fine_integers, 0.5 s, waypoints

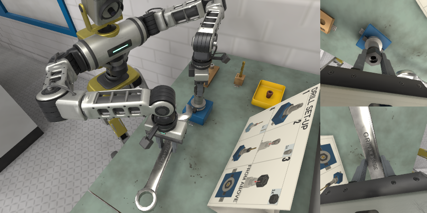R 537 -135 150, 0 -1 -100, -90 -45 0, 37. L 438 132 149, 0 0 -100, 66 -75 0, 36. Base. Camera 807 -340 713, -55 39 -74, 66 74 -9
53690,-13522,14998,26671,-16529,82,3745,43767,13198,14900,-29332,-11148,-40,3583,0,0,0

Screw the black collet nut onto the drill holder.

53609,-13527,15270,26683,-16536,76,2746,43530,13241,14885,-30695,6613,60,2580,-5,0,-1
